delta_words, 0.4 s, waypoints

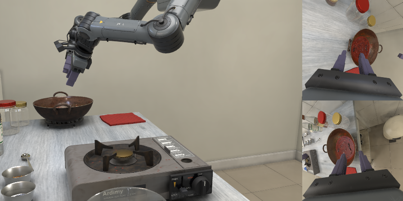R -439 168 1599, -17 83 -53, -33 46 82, 39. L -322 170 1227, -46 82 33, -19 -46 87, 40. Base. Camera 403, 0 20 98, 100 -1 0

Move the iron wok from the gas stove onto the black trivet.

done
